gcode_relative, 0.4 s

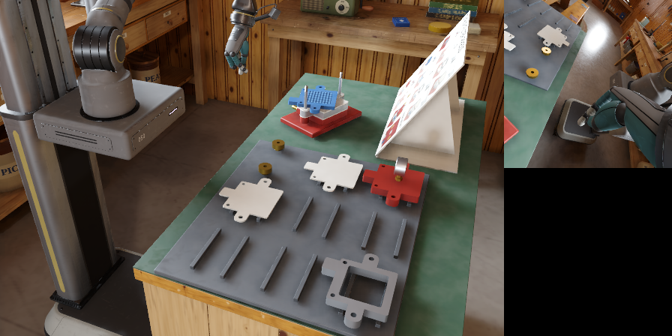R 349 200 150, 18 17 -97, -37 -90 -23, 0, tips 8 44 101, 16 33 101, 5 38 53. Base. Camera 840 -933 657, -32 77 -55, 93 38 -1

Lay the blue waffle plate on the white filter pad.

G91 G1 X-0.2 Y-0.4 Z0.2 A0.0 B0.0 C0.0 S29.0
M100 (thumb) -5.0 -52.9 12.0
M100 (index) -3.3 52.4 11.0
M100 (middle) -2.1 19.3 46.5
